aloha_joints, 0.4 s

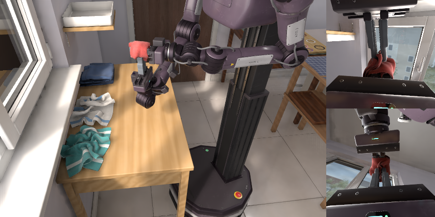R joints 9 -4 -31 49 3 115 -65, 411 -24 1155, 8 9 99, -59 -80 12, 7. L joints -34 -7 -16 125 -26 -12 167, 432 -33 1189, 80 -60 -4, 60 80 3, 4. Torso joints 944. Base. Camera 633 753 1577, -29 -72 -64, -93 37 0
[-0.586, -0.117, -0.286, 2.188, -0.447, -0.215, 2.909, 0.03, 0.163, -0.078, -0.542, 0.848, 0.052, 2.003, -1.138, 0.06, 0.944, 0.000, 0.000, 0.000]

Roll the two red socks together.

[-0.590, -0.118, -0.289, 2.187, -0.446, -0.214, 2.905, 0.17, 0.163, -0.077, -0.543, 0.847, 0.052, 2.002, -1.138, 0.06, 0.944, 0.000, 0.000, 0.000]
